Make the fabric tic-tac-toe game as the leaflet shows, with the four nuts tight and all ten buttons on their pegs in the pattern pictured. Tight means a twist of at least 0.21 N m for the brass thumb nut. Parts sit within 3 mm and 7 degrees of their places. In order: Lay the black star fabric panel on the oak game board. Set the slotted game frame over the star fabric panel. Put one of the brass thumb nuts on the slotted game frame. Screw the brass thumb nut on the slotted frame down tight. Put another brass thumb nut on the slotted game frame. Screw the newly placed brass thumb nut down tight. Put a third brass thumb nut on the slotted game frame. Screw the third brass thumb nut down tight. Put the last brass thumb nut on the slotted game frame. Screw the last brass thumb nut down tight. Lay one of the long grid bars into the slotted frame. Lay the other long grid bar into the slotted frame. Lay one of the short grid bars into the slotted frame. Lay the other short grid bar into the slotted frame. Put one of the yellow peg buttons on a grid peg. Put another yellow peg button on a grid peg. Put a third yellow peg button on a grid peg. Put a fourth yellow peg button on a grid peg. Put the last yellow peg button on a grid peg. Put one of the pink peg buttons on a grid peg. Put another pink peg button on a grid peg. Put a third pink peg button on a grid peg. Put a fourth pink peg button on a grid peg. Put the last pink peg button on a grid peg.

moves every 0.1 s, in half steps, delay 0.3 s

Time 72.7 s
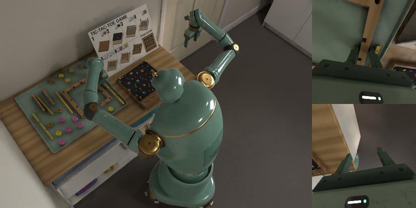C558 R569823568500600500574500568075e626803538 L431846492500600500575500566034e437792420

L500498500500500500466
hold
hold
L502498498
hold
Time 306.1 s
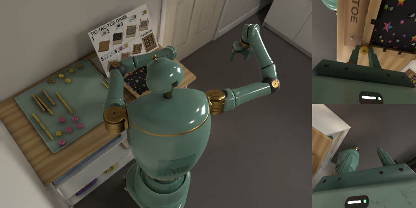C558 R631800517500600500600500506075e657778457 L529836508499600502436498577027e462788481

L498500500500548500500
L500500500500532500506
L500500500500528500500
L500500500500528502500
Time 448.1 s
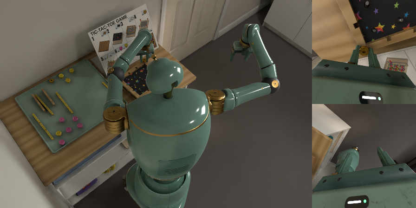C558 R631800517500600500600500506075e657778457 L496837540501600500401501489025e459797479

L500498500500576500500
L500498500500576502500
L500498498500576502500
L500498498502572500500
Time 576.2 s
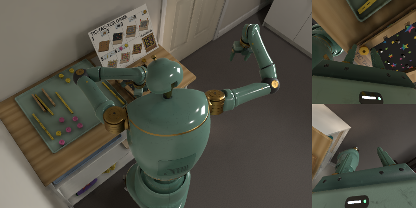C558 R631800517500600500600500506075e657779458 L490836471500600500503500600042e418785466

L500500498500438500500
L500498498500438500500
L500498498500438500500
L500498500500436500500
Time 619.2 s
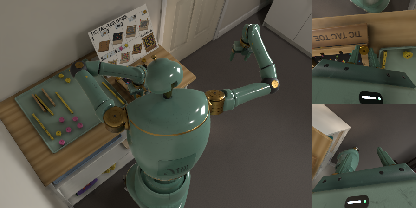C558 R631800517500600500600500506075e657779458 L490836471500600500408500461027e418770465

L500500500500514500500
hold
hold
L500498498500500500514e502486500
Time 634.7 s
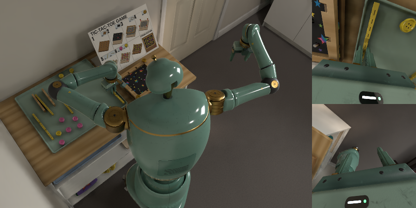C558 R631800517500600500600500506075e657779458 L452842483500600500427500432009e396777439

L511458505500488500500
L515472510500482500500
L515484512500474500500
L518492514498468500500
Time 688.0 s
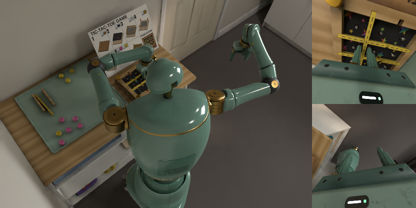C558 R631800517500600500600500506075e657779458 L499838511500600499427499432017e436779476

L458468483
L433482472
L413492466
L405496467500500500500
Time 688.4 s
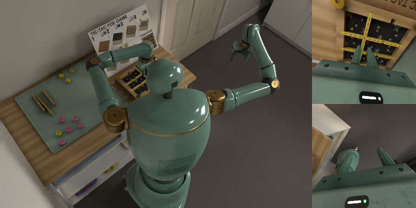C558 R632800517500600500600500506075e657779458 L497830510500600499427499432017e434774475

L405500467
L405502467
L403502467
L403500467
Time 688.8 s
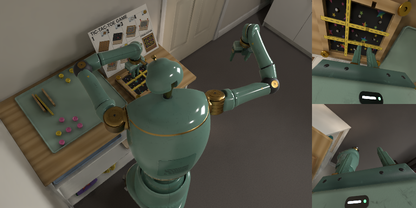C558 R631800517500600500600500506075e657779458 L481827504500600500427500432017e419773466

L405502465
L408504461
L408502459
L408500457
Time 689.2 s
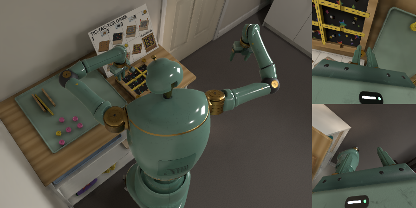C558 R631800517500600500600500506075e657779458 L461828497500600500427500432017e404774452

L406500457498498500500
L406502457
L410502457
L412500458500500502500
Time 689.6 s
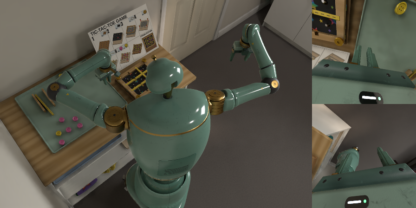C558 R631800517500600500600500506075e657779458 L442828489500600500427500432017e394777434

L412498458
L411500455
L409502453
L411502453
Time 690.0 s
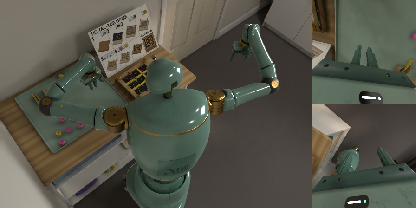C558 R631800517500600500600500506075e657779458 L423828480501600500427500431017e388779416

L413502454
L415502454
L415500452
L417498450
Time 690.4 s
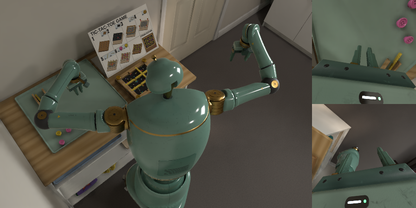C558 R631800517500600500600500506075e657779458 L404829470501600500427500431017e387780400

L417500450
L421504452500498502500
L430508458
L442512463e505508478
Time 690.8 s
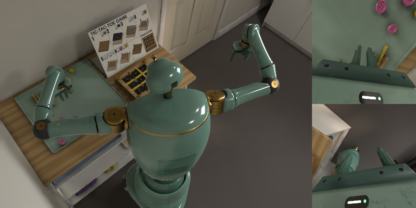C558 R631800517500600500600500506075e657779458 L386829460501600500427500431017e389780388

L461518475500500500500
L476524485
L487530492
L492532497
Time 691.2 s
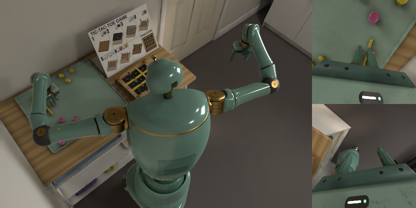C558 R631800517500600500600500506075e657779458 L371830451500600500428500431017e390781381

L494530501
L498522502
L500512500
hold
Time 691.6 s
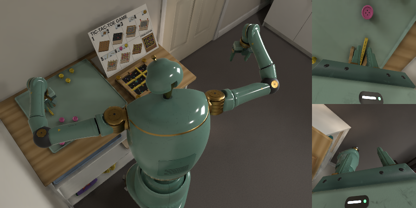C558 R631800517500600500600500506075e657779458 L368837448501600499428500431017e391782380

hold
hold
hold
hold
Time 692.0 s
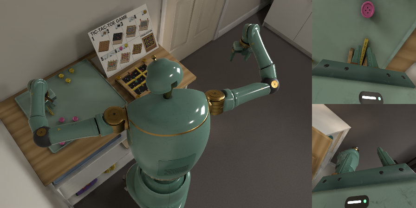C558 R631800517500600500600500506075e657779458 L367840449500600500428500431017e391782381

hold
L500502498
L498506498
L498510498
L496512498
L498512498
L498510498
L498510498
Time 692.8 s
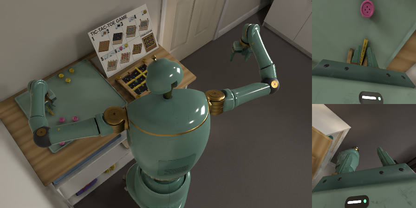C558 R631800517500600500600500506075e657779458 L367841448500600500428500431017e391782380

L500510498
L500510498
L500510498
L500510500
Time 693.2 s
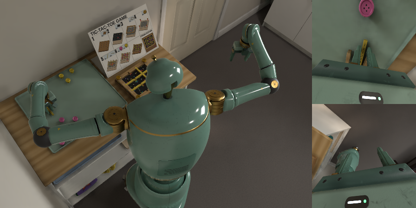C558 R631800517500600500600500506075e657779458 L366844448500600500428500430017e391782380

L500506500
hold
hold
hold
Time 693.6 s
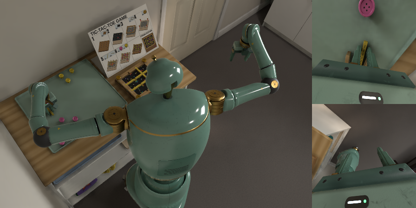C558 R631800517500600500600500506075e657779458 L366846448500600500428500431017e390782381

hold
L500498500502500500483
hold
hold
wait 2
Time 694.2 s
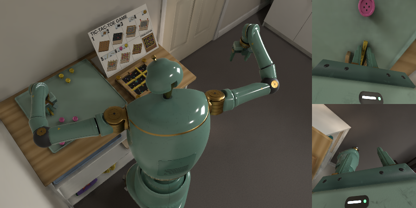C558 R631800517500600500600500506075e657779458 L366846448500600500428500431009e391782380

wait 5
L500492500
L500486500
L502480500
L502476500
L502474502
L500476502
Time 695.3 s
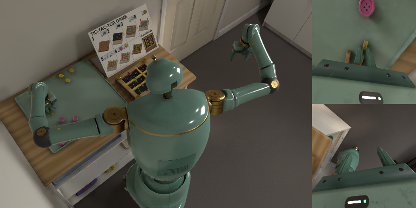C558 R631800517500600500600500506075e657779458 L366845448500600501428500431009e391782380

L500474502
L502470502
L508460503
L517456506
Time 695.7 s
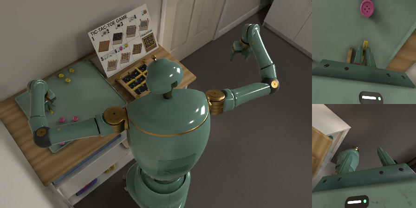C558 R631800517500600500600500506075e657779458 L366840449500600501428500430009e391781380

L535464508
L553478510
L573488513
L586494518e495506507
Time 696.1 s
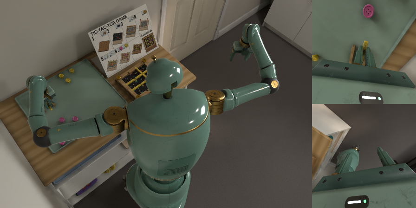C558 R631800517500600500600500506075e657779458 L368832450500600501428500431009e391781380

L594498521
L596498521
L598498522
L598496526
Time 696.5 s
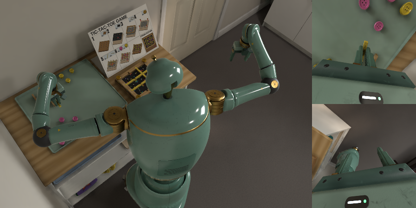C558 R631800517500600500600500506075e657779458 L382829453500600500428500430009e390781381

L598496526
L596498523
L598498524
L600498524e495492578
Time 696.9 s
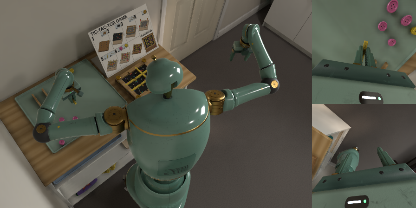C558 R631800517500600500600500506075e657779458 L403828458499600500428500431009e389781387

L600498526
L600498526
L598500526
L593500527500502500500
